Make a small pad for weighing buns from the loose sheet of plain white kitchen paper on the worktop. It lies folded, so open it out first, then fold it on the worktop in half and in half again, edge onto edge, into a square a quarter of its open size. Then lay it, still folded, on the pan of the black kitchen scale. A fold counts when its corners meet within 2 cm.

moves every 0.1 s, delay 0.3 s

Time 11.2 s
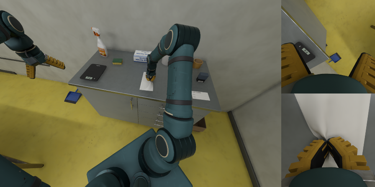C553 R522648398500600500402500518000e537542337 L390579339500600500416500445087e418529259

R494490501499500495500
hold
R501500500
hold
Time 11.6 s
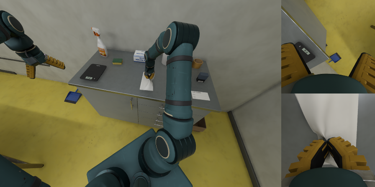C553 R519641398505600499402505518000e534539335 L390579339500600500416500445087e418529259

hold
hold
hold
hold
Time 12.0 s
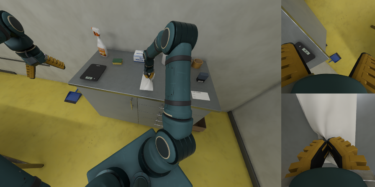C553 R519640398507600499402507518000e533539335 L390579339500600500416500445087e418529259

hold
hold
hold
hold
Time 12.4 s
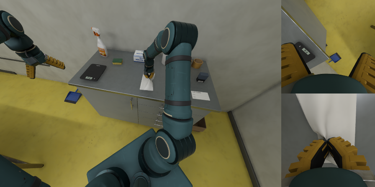C553 R519640398507600499402507518000e533539335 L390579339500600500417500445087e418529259

hold
hold
hold
hold
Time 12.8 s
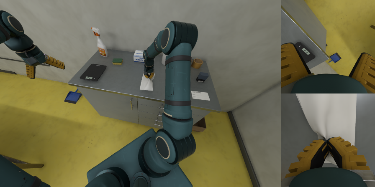C553 R519640398507600499402507518000e533539335 L390579339500600500417500445087e418529259

hold
hold
hold
hold
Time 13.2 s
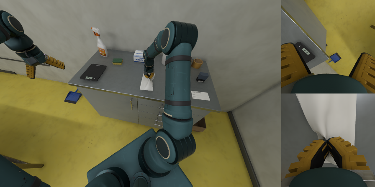C553 R519640398507600499402507518000e533539335 L390579339500600500417500445087e418529259

hold
hold
hold
hold
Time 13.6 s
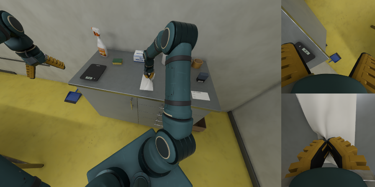C553 R519640398507600499402507518000e533539335 L390579339500600500417500445087e418529259

hold
hold
hold
hold
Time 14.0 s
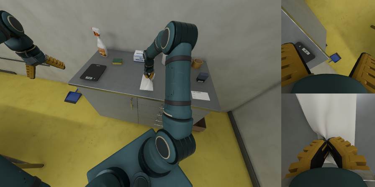C553 R519640398507600499402507518000e533539335 L390579339500600500417500445087e418529259

hold
hold
hold
hold
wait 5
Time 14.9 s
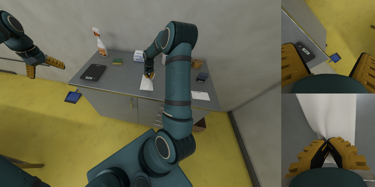C553 R519640398507600499402507518000e533539335 L390579339500600500417500445087e418529259

hold
hold
hold
hold
hold
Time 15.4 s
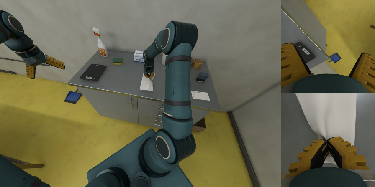C553 R519640398507600499402507518000e533539335 L390579339500600500417500445087e418529259

hold
hold
hold
hold
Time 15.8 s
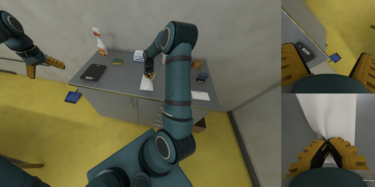C553 R519640398507600499402507518000e533539335 L390579339500600500417500445087e418529259

hold
hold
hold
hold
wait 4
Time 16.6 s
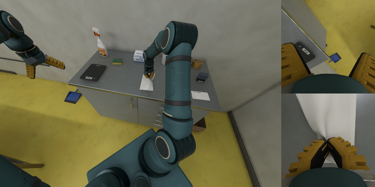C553 R519640398507600499402507518000e533539335 L390579339500600500417500445087e418529259

hold
hold
hold
hold
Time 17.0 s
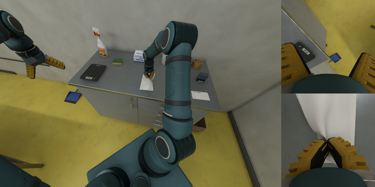C553 R519640398507600499402507518000e533539335 L390579339500600500417500445087e418529259

hold
hold
hold
hold
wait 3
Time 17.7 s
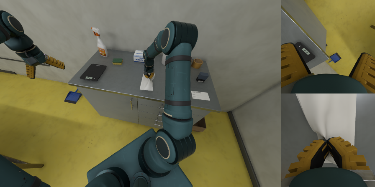C553 R519640398507600499402507518000e533539335 L390579339500600500417500445087e418529259

hold
hold
hold
hold
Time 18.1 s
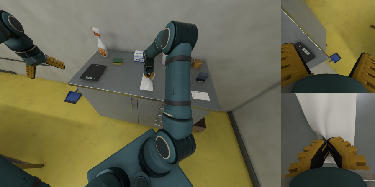C553 R519640398507600499402507518000e533539335 L390579339500600500417500445087e418529259

hold
hold
hold
hold
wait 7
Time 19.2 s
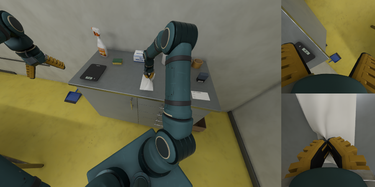C553 R519640398507600499402507518000e533539335 L390579339500600500417500445087e418529259

hold
hold
hold
hold
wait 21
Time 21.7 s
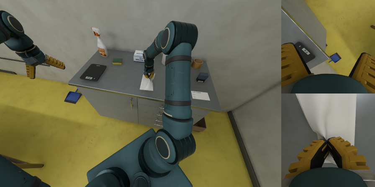C553 R519640398507600499402507518000e533539335 L390579339500600500417500445087e418529259

hold
hold
hold
hold
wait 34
